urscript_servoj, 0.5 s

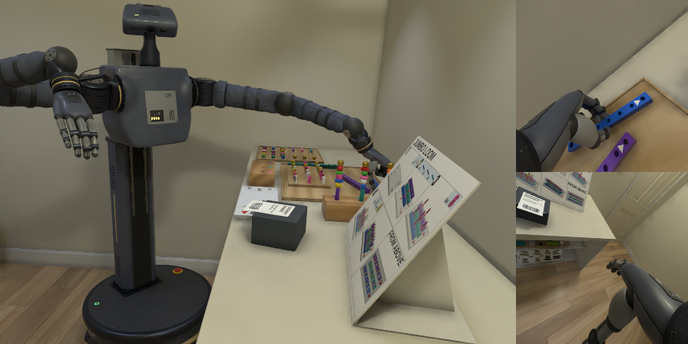R joints 67 97 -48 130 78 -77 46, 415 -400 207, 0 0 -100, 98 -18 0, 96, tips 15 -30 113, 21 123 113, 4 124 114, -13 124 110, -29 118 91. L joints 84 41 -96 46 63 -55 56, 727 474 27, 0 0 -100, -78 -62 0, 13, tips 16 -33 123, 24 -61 125, 6 -61 125, -10 -40 64, -21 -39 58. Torso joints 605. Base. Camera 1311 -761 410, -66 70 -26, 72 69 4
servoj([1.1733, 1.6884, -0.8395, 2.2620, 1.3644, -1.3397, 0.7978]) # right
rq_move(0) # right
set_thumb([0.015, -0.030, 0.113]) # right
set_index([0.021, 0.123, 0.113]) # right
set_middle([0.004, 0.124, 0.114]) # right
set_ring([-0.013, 0.124, 0.110]) # right
set_little([-0.029, 0.118, 0.091]) # right
servoj([1.4639, 0.7166, -1.6692, 0.8024, 1.1022, -0.9625, 0.9706]) # left
rq_move(222) # left
set_thumb([0.016, -0.033, 0.123]) # left
set_index([0.024, -0.061, 0.125]) # left
set_middle([0.006, -0.061, 0.125]) # left
set_ring([-0.010, -0.040, 0.064]) # left
set_little([-0.021, -0.039, 0.058]) # left
set_torso([0.605])
set_base([0.000, 0.000, 0.0000])

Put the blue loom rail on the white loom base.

set_thumb([0.015, -0.030, 0.112]) # right
set_middle([0.004, 0.123, 0.114]) # right
set_ring([-0.013, 0.124, 0.111]) # right
set_little([-0.029, 0.120, 0.090]) # right
servoj([1.5263, 0.7362, -1.6419, 0.8360, 1.1056, -1.0394, 0.9381]) # left
rq_move(255) # left
set_thumb([0.017, -0.050, 0.118]) # left
set_index([0.022, -0.052, 0.122]) # left
set_middle([0.006, -0.052, 0.121]) # left
set_ring([-0.010, -0.040, 0.059]) # left
set_little([-0.021, -0.040, 0.054]) # left
set_base([0.000, 0.000, 0.0004])
